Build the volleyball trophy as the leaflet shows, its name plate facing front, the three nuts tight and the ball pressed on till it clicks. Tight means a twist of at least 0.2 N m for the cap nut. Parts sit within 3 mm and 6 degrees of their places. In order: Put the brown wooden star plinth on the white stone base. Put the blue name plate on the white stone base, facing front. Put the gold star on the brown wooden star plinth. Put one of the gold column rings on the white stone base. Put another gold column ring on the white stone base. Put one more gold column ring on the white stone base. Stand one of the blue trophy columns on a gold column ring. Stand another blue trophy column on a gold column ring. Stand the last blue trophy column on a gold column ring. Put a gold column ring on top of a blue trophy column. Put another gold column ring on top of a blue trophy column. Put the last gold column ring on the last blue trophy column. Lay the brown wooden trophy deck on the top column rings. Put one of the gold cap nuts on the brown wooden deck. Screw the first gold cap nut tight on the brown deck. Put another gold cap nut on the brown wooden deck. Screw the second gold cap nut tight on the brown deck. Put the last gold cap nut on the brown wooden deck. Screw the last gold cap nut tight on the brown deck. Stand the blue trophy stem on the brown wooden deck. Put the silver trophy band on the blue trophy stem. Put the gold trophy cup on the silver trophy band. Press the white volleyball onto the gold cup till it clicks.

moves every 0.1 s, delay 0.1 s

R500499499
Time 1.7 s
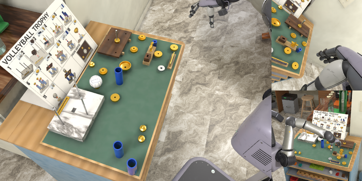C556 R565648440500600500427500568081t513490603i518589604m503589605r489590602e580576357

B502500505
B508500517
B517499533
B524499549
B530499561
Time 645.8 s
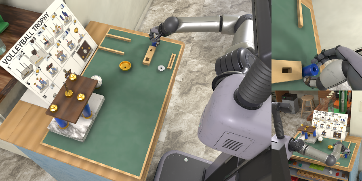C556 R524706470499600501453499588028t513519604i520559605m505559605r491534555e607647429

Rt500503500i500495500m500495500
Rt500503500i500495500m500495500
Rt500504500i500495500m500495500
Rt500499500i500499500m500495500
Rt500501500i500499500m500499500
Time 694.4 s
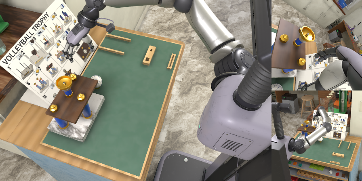C556 R451649398500600500417500445072t513497604i520581605m505581606r492533555e542613424

R512524525500488500500e507520510
R507534515500489500500
R503542506501491500500
R500544501501492500500
R500545497500493500500
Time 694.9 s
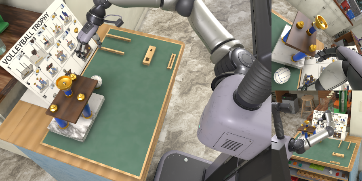C556 R456660408500600500428500431072t513497604i520581605m505581606r492533555e545621428

R500544496500494500500
R500543495500494500500
R500541495500495500500
R499537495500496500500e494519498
R499532495
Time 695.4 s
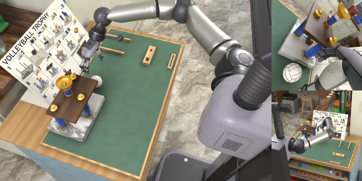C556 R456681407500600500435500424072t513497604i520581605m505581606r492533555e542630427

R498526495
R498521494
R498515494
R499510495
hold
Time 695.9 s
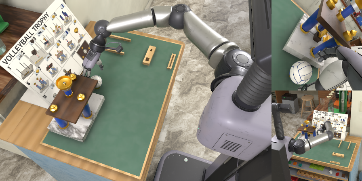C556 R455691405500600500436500423072t513497604i520581605m505581606r492533555e540634427

R500501499
hold
hold
R500501499
R500503499
R500506499
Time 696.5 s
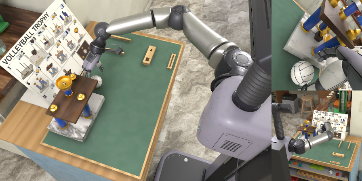C556 R455693405500600500436500423072t513497604i520581605m505581606r492533555e540635426

R500508499
R500511499
R501512499
R501512498
R500510498
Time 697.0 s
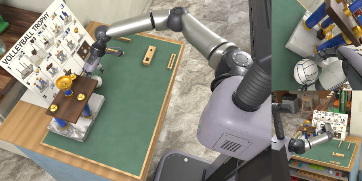C556 R455698405500600500436500423072t513497604i520581605m505581606r492533555e539637426

R500508498
R501505498
hold
hold
R500499499
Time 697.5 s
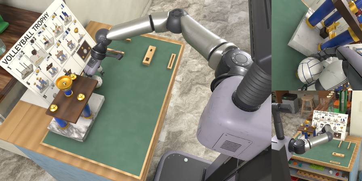C556 R455701405500600500436500423072t513497604i520581605m505581606r492533555e539638426

R500499499
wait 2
Rt500506500i499495500m500496500
hold
R501499498t500506500i500495500m500496500
Rt500506500i500495500m500495500
Rt500506500i500495500
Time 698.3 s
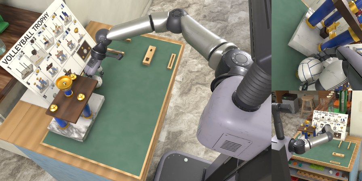C556 R455701405500600500436500423060t513504604i520575605m505576606r492533555e539638426

R500499499t500506500i500495500m500495500
Rt500505500i500495500m500495500
Rt499500500i500499500m500495500
Rt500502500m500500499
Rt500510500i500496500m500497499r500500499
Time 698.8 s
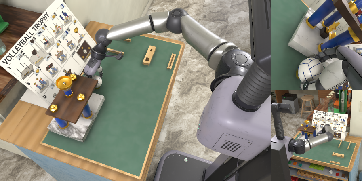C556 R455701405500600500436500423053t513506604i520572605m505571606r492533555e539638426

Rt501520499i499492500m500493499r500500497
Rt501524496i499488499m500490498
Rt502522496m500489498
Ri499487499m500488498r500500498
Rr500500498
Rr500500498
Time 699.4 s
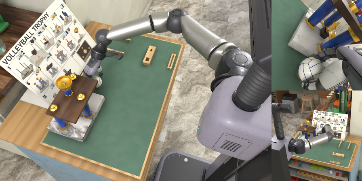C556 R455701405500600500436500423049t513509604i520571605m505571605r492534551e539638426

hold
Rm500489498r500500498
hold
hold
Rr500501498
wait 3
R501496499r500501500
R501493499
R501488499
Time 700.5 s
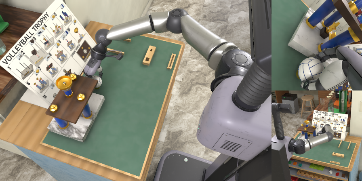C556 R455701405500600500436500423049t513509604i520571605m505571605r492535547e539638426

R501484499
R501479501
R502474502
R503467503500501500500
R504462504500502500500
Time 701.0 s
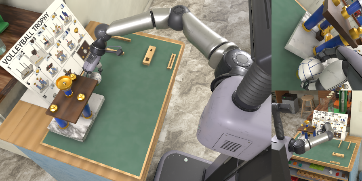C556 R455692405500600500436500423049t513509604i520571605m505571605r492535547e540633427

R504458504500504500500e509485504
R503458503500505500500
R502457501500507500500
R501457499500508500500
R499456497500510500500
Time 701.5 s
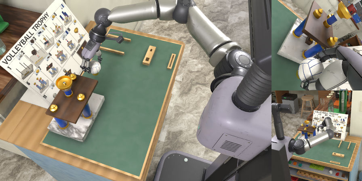C556 R456675407500600500431500428049t513509604i520571605m505571605r492535547e544626428

R499457496500511500500
R498457495500512500500
R497456494501512500500
R496456493500512500500e500481494
R495458490500513500500
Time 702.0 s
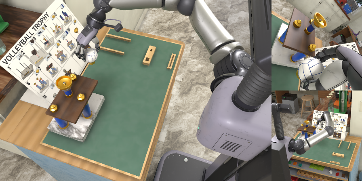C556 R455656406500600500419500441049t513509604i520571605m505571605r492535547e546616426

R493463485500514500500
R491468477500514500500
R488476470501513500500
R486482464500512500500
R485488461500511500500e485485482
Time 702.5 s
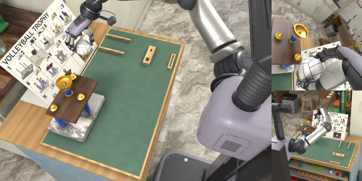C556 R452642399500600500410500457049t513509604i520571605m505571605r492535547e544609422

R484491460500511500500
R484492460500511501500
R483492460500511501500
R483492461500511501500
R484493463500510500500e481489472
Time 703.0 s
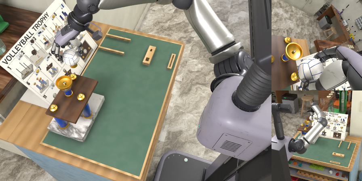C556 R444638381500600500403500474049t513509604i520571605m505571605r492535547e535601410

R486496467501508500500
R489501473500505500500
R493507482
R497511490500501501500
R499511496
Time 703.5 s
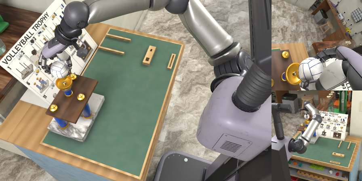C556 R438638369500600500401500483049t513509604i520571605m505571605r492535547e530599402

R500508498
R500504499
hold
hold
hold
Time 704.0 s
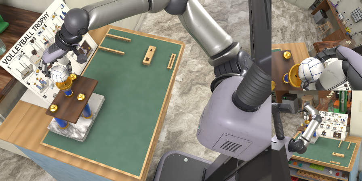C556 R438641369499600500401499484049t513509604i520571605m505571605r492535547e530599403

hold
R502500499
hold
R502500499
R501500499
R501501499
R501502499
R501503499
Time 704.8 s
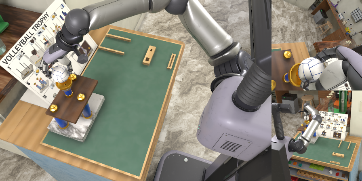C556 R438642369499600500401499484049t513509604i520571605m505571605r492535547e530599403

R501503499t500522497m501490499r500501499
R501503499
R501502499
R501502499t502523495i498486498m500488498
R501502499i498486498m500487497
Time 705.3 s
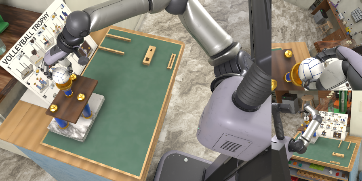C556 R438643369499600500401499484044t512512604i520569605m506570605r492536547e530599403

R501502498
R501502498
hold
R500501499
R500501499
